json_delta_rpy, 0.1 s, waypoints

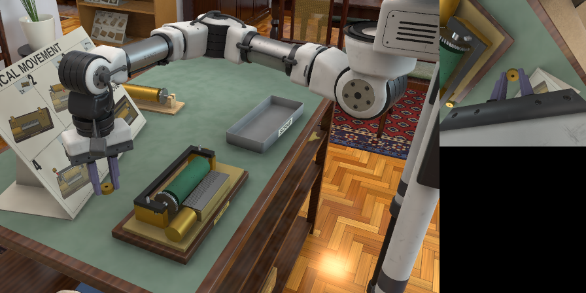R 644 307 922, 0 0 -100, 53 85 0, 24. Base. Camera 172 767 1391, 38 -76 -52, -89 -45 0

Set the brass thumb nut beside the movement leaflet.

{"arm": {"position": {"x": 5.4, "y": -4.3, "z": -47.8}, "rotation": {"roll": 0.2, "pitch": -0.3, "yaw": -0.8}, "grip": 0.00}, "base": {"forward": -0.1, "left": 0.0, "turn_left": 0.0}}
